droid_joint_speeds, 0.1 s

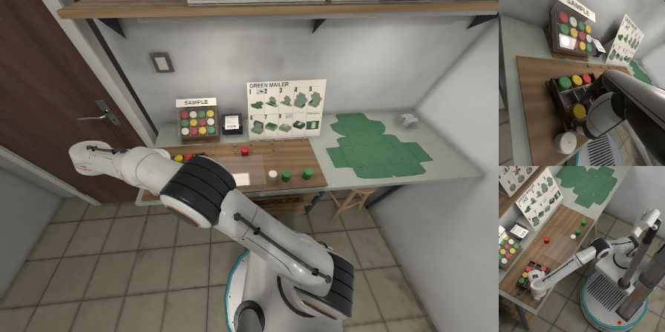R joints -76 47 64 -66 100 85, 353 612 69, -1 0 -100, 86 -52 -1, 27, tips 20 33 176, 21 100 178, 9 64 89, -14 61 80, -31 59 73. Torso joints 480. Camera 13 173 697, 58 10 -81, 18 -98 0

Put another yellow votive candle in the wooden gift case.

[0.05, -0.30, 0.21, -0.05, 0.11, -0.11, 0.80, 0.000, 0.000, 0.000, 0.000, 0.000, 0.000, 0.000, 0.000, 0.023, 0.001, -0.017, 0.022, 0.000, 0.000, 0.000, 0.001]
